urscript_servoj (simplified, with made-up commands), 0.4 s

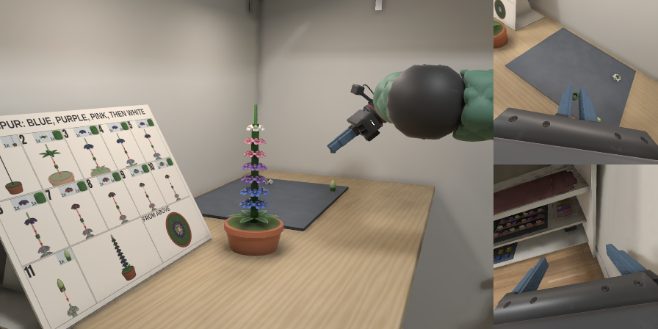R joints -35 -1 0 142 1 -50 -1, 454 -243 564, 84 0 -54, 0 -100 0, 110. L joints 93 21 -91 100 43 -103 -78, 866 -5 909, 68 37 -64, 48 -88 1, 13. Torso joints 480. Base. Camera 492 1173 1082, 46 -87 -18, -88 -47 1
right: servoj([-0.6168, -0.0176, 0.0079, 2.4865, 0.0119, -0.8663, -0.0254])
right: rq_move(0)
left: servoj([1.6157, 0.3665, -1.5944, 1.7446, 0.7556, -1.7908, -1.3549])
left: rq_move(225)
set_torso([0.480])
set_base([0.000, 0.000, 0.0000])

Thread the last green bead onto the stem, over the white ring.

right: servoj([-0.6159, -0.0185, 0.0077, 2.4877, 0.0103, -0.8682, -0.0255])
left: servoj([1.6528, 0.5512, -1.5630, 1.8766, 0.7795, -1.7475, -1.4506])
left: rq_move(231)
set_base([0.000, 0.000, 0.0002])
